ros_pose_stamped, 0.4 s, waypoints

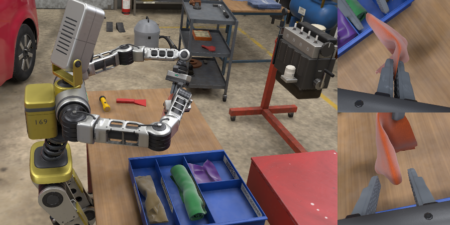R 499 40 252, 5 66 -75, 100 -5 3, 45. L 527 142 278, -32 -35 -88, -64 77 -8, 4. Base. Camera -9 -1439 1130, 27 83 -49, 96 -27 7
right_pose: {position: {x: 0.4990, y: 0.0397, z: 0.2517}, orientation: {x: -0.673, y: -0.649, z: -0.265, w: 0.233}}
right_gripper: {position: 0.0450}
left_pose: {position: {x: 0.5273, y: 0.1416, z: 0.2783}, orientation: {x: 0.320, y: -0.915, z: 0.117, w: 0.215}}
left_gripper: {position: 0.0043}
base: {forward: 0.0000, left: 0.0000, turn_left: 0.000}

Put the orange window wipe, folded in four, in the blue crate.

right_pose: {position: {x: 0.4998, y: 0.0471, z: 0.2432}, orientation: {x: -0.676, y: -0.646, z: -0.266, w: 0.232}}
right_gripper: {position: 0.0480}
left_pose: {position: {x: 0.5273, y: 0.1415, z: 0.2784}, orientation: {x: 0.319, y: -0.916, z: 0.117, w: 0.215}}
left_gripper: {position: 0.0020}
